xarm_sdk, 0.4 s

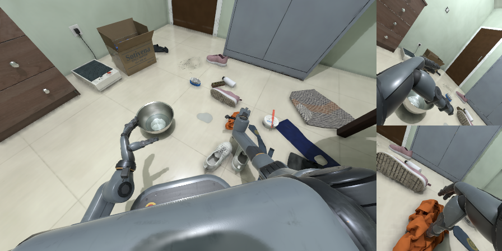R 601 -494 70, 36 -18 -91, 58 -72 37, 94, tips 17 -9 123, 29 102 125, 6 102 125, -17 101 121. L 417 102 366, 63 -76 -13, -77 -60 -21, 96, tips 17 13 122, 29 -106 123, 6 -107 125, -18 -107 121. Camera 119 -14 799, 54 -11 -83, -20 -98 0
right.set_servo_cartesian([601.1, -493.5, 70.4, 157.8, -8.9, 42.7])
right.set_gripper_position(830)
right.move_thumb(17.1, -8.6, 123.0)
right.move_index(28.6, 101.5, 124.6)
right.move_middle(5.6, 101.8, 124.5)
right.move_ring(-17.5, 101.4, 121.1)
left.set_servo_cartesian([417.0, 101.8, 366.3, -121.8, -75.8, -109.3])
left.set_gripper_position(850)
left.move_thumb(16.8, 12.6, 122.0)
left.move_index(29.1, -106.0, 123.5)
left.move_middle(5.6, -106.9, 124.6)
left.move_ring(-18.0, -107.0, 121.0)

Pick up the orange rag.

right.set_servo_cartesian([601.3, -498.2, 34.1, 158.1, -9.6, 41.4])
right.set_gripper_position(682)
right.move_thumb(17.2, 0.2, 123.8)
right.move_index(27.6, 91.2, 124.7)
right.move_middle(5.6, 93.3, 124.5)
right.move_ring(-17.2, 92.8, 121.1)
left.set_servo_cartesian([426.2, 149.2, 402.8, -138.1, -74.7, -94.0])
